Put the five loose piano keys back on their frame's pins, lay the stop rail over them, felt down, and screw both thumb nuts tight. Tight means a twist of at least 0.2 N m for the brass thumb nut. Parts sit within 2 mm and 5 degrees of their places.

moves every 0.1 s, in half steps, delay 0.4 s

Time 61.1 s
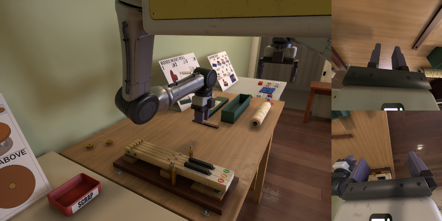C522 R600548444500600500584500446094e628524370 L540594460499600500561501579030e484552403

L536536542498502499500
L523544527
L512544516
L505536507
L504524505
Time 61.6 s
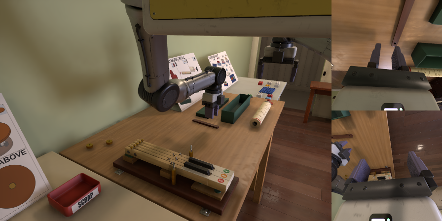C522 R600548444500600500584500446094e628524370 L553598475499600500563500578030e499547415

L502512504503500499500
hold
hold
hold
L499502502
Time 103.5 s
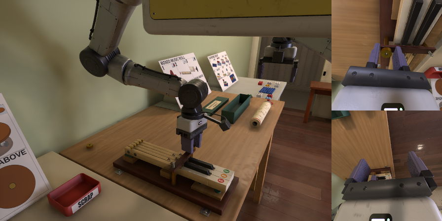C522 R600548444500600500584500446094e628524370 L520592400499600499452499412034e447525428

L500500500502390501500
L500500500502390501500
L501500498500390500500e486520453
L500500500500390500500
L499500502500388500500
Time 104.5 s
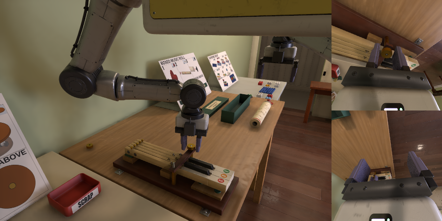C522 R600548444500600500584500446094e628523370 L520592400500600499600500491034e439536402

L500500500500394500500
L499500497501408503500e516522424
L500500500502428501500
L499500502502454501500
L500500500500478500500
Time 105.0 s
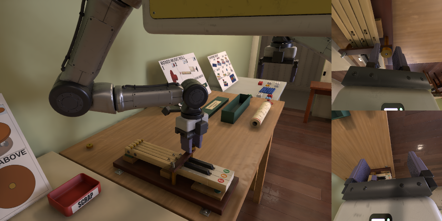C522 R600548444500600500584500446094e628523370 L520592400500600500563500578034e441542382

hold
hold
L500500500500502500497
hold
hold
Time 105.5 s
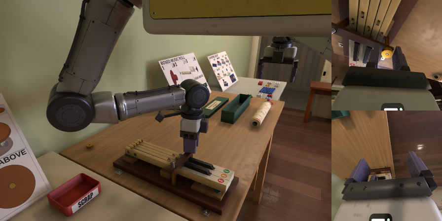C522 R600548444500600500584500446094e628523370 L520592400500600500530500595034e444544373

hold
hold
L500500500500500500497
hold
L500500500500500500497
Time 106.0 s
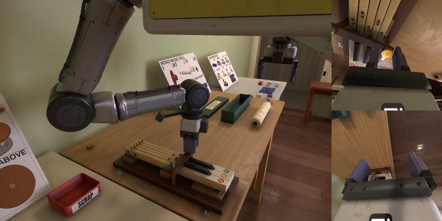C522 R600548444500600500584500446094e628523370 L520592400500600500531500595031e443544373

hold
L500500500500500500497
hold
hold
L500500500500502500500
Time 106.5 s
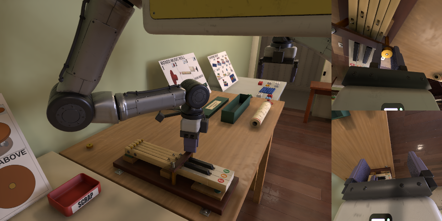C522 R600548444500600500584500446094e628523370 L520592400500600500531500595025e443544373

L500500500500518500500
L500500500500538500500
L500500500500564500500
L501500498500586500500e482480579
L500500500500598500500
L500500500500600500500
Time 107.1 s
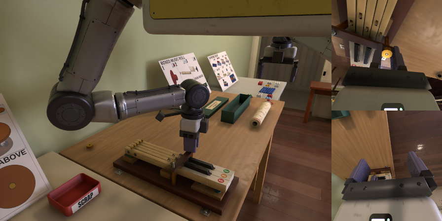C522 R600548444500600500584500446094e628523370 L520592400500600500543500590024e443544376

L500500500500600500500
L500500500498600499500
L500500500498598499500e504476569
L500498500500598500500
L500498500500596500500
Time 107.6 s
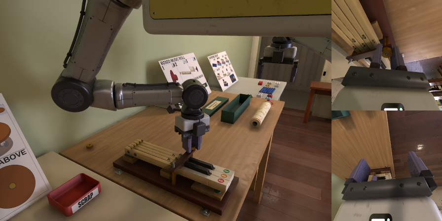C522 R600548444500600500584500446094e628524370 L520592400500600500596500529024e439538395

L500498500500592500500
L500500500500574500500
L500500500500554500500
L500500500500530500500
hold
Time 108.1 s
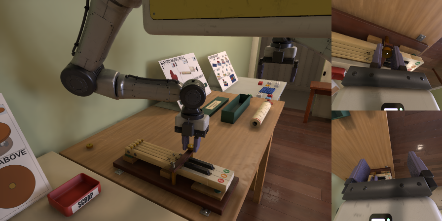C522 R600548444500600500584500446094e628524370 L520592400500600500584500446024e440533411

hold
L500498500500520500500
L500498500500544500500
L500498500500568500500
L500498500500586500500e517480542
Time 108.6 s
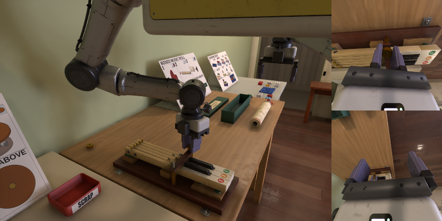C522 R600548444500600500584500446094e628524370 L520592400500600500567500426024e441531414

L501500498500598500500
L501500498500600500500
L501498498500600500500
L501498498500600500500
L501498498500600500500
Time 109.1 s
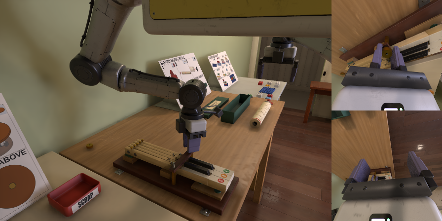C522 R600548444500600500584500446094e628523370 L520593400500600500511500401024e444527422

L501498498500600500500
L501498498500596500500
L501498498500590500500
L501498498500572500500
L501498498499552502500
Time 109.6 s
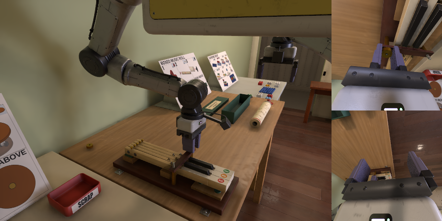C522 R600548444500600500584500446094e628524370 L520593400500600500429500429024e449523431

L501498498499528502500
hold
hold
L501498498498520499500
L501498498498542499500e512488519
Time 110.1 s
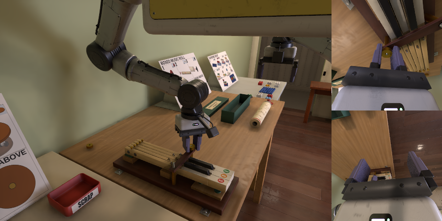C522 R600548444500600500584500446094e628524370 L520593400499600500402499478024e452520436

L501498498500568500500
L501498498500588500500
L501498498500598500500
L501498498498600499500
L501498498498598499500
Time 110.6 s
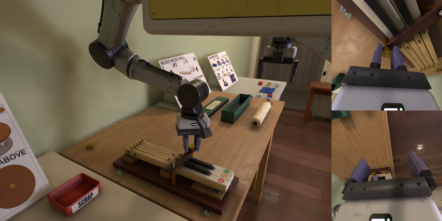C522 R600548444500600500584500446094e628524370 L520593400499600500400499507024e455518439

L500498500500600500500
L500498500500600500500
L501498498500598500500e545474531
L501498498500594500500
L501498498500590500500
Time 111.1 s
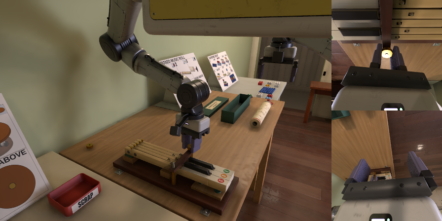C522 R600548444500600500584500446094e628524370 L520593400500600500442500581024e462513446

L501498498500574500500
L501498498500554500500
L501498498498528499500
hold
L500498500500500500500
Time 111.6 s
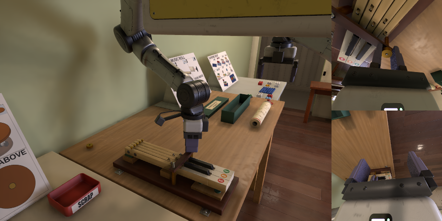C522 R600548444500600500584500446094e628524370 L520593400500600501518499598024e473507453

hold
L500498500500500500510
hold
hold
hold
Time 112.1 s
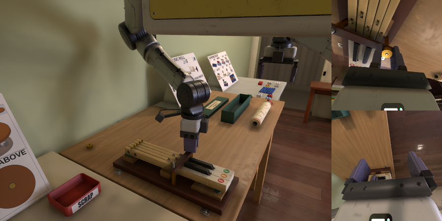C522 R600548444500600500584500446094e628524370 L520593400500600500531500595024e475506454

hold
L500500500
L500502500500496500500
L500502500500478500500
L500500500500454500500
L500500500500426500500
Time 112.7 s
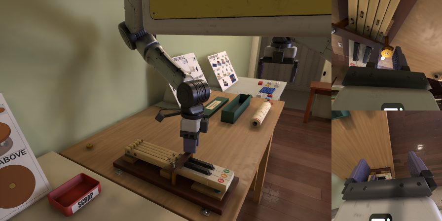C522 R600548444500600500584500446094e628524370 L520592400500600500531500595034e475506455

L500500500500404500500
L498500499500394500500
L498500499500392500500
L500500500500392500500
L500500500500392500500
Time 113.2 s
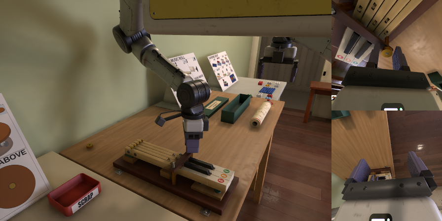C522 R600548444500600500584500446094e628524370 L521592400500600500482500598034e468510450

L500500500502392501500
L500500500502392501500
L500500500500392500500
L500500500500392500500
L500500500500390500500
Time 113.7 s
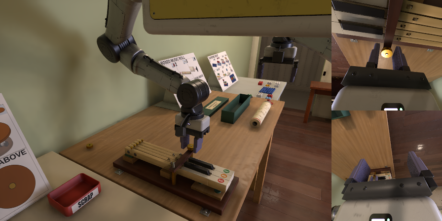C522 R600548444500600500584500446094e628524370 L520592400499600500409500541034e457516442

L501500498502392501500
L500500500502392501500e480518470
L500500500501392498500
L500500500501392498500
L498500499500392500500
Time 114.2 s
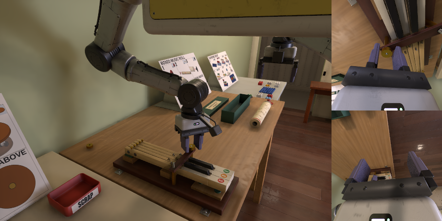C522 R600548444500600500584500446094e628524370 L520592400499600499415499447034e450522433

L501500498500390500500
L502500501500392500500
L502500501500392500500
L500500500502392501500e486520460
L498502499502390501500
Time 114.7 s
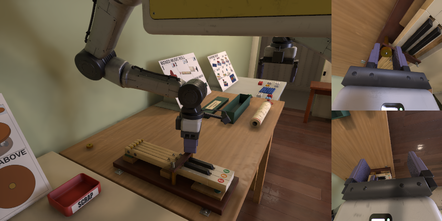C522 R600548444500600500584500446094e628524370 L520592400500600499496499400034e444527423

L500500500500392500500
L500500500500392500500
L500500500500392500500
L501502498500392500500
L501500498502392501500e496524435
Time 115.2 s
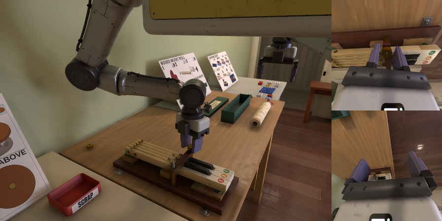C522 R600548444500600500584500446094e628524370 L520592400500600500580500441034e441532412

L500500500502392501500
L500500500502392501500
L500500500500396500500
L500500500500402500500e509520424
L500500500503422499500
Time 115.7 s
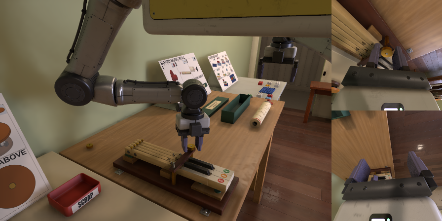C522 R600548444500600500584500446094e628524370 L521592400500600500594500533034e439538395

L500500500502440501500
L501502498500458500500
L500502500500468500500
hold
L500500500502494501500
